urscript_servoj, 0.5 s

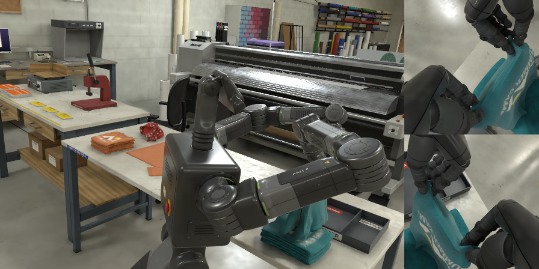R joints 122 20 -94 110 93 -83 116, 400 25 273, -17 31 -94, 90 -33 -27, 0, tips 7 36 124, 21 48 125, 4 55 127, -13 47 122, -27 49 110. L joints 106 27 -87 71 120 -91 -29, 491 102 265, -26 24 -94, -13 95 28, 0, tips 20 -39 124, 21 -55 127, 3 -52 125, -13 -47 121, -28 -49 109. Torso joints 280. Base. Camera -230 -948 778, 23 92 -31, 97 -23 6
servoj([2.1253, 0.3501, -1.6439, 1.9154, 1.6255, -1.4524, 2.0308]) # right
rq_move(255) # right
set_thumb([0.007, 0.036, 0.124]) # right
set_index([0.021, 0.048, 0.125]) # right
set_middle([0.004, 0.055, 0.127]) # right
set_ring([-0.013, 0.047, 0.122]) # right
set_little([-0.027, 0.049, 0.110]) # right
servoj([1.8515, 0.4665, -1.5240, 1.2323, 2.0873, -1.5849, -0.5086]) # left
rq_move(255) # left
set_thumb([0.020, -0.039, 0.124]) # left
set_index([0.021, -0.055, 0.127]) # left
set_middle([0.003, -0.052, 0.125]) # left
set_ring([-0.013, -0.047, 0.121]) # left
set_little([-0.028, -0.049, 0.109]) # left
set_torso([0.280])
set_base([0.000, 0.000, 0.0000])

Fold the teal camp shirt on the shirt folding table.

servoj([2.1651, 0.2266, -1.6347, 1.7277, 1.5872, -1.4940, 1.7849]) # right
set_thumb([0.019, 0.068, 0.111]) # right
set_index([0.019, 0.033, 0.118]) # right
set_middle([0.005, 0.043, 0.121]) # right
set_ring([-0.012, 0.048, 0.122]) # right
set_little([-0.028, 0.050, 0.110]) # right
servoj([1.8705, 0.5920, -1.4650, 1.2547, 2.0677, -1.5129, -0.4751]) # left
set_thumb([0.018, -0.067, 0.111]) # left
set_index([0.019, -0.033, 0.117]) # left
set_middle([0.004, -0.045, 0.121]) # left
set_torso([0.282])
set_base([0.000, 0.000, -0.0005])
